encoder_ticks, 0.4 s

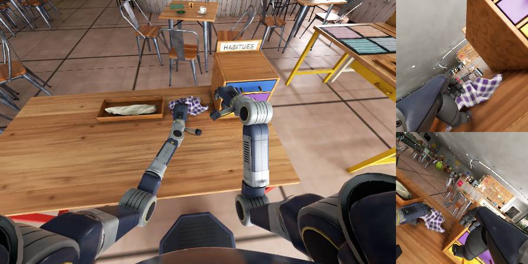R joints -13 20 11 114 5 -71 -8, 554 -143 222, 42 8 -91, 89 16 43, 49, tips 14 15 125, 21 78 125, 4 79 126, -13 80 122, -27 82 109. L joints -19 28 -4 48 -106 -13 111, 694 5 37, 68 -12 -72, -71 12 -69, 42, tips 15 -18 125, 21 -75 126, 4 -75 125, -13 -76 122, -28 -78 109. Torso joints 591. Base. Head -6 54. Camera 106 -8 662, 58 -6 -81, -10 -100 0
1901,2274,2171,3341,2107,1235,1953,49,14,15,125,21,78,125,4,79,126,-13,80,122,-27,82,109,1833,2370,1999,2600,839,1901,3307,42,15,-18,125,21,-75,126,4,-75,125,-13,-76,122,-28,-78,109,591,0,0,2048,1984,2667

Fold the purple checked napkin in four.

1901,2274,2171,3341,2106,1235,1953,49,15,15,125,21,78,125,4,79,126,-13,79,122,-27,82,109,1833,2402,2014,2577,857,1915,3279,62,15,-5,125,21,-89,126,4,-89,126,-13,-90,122,-27,-90,109,591,0,0,2048,1985,2667
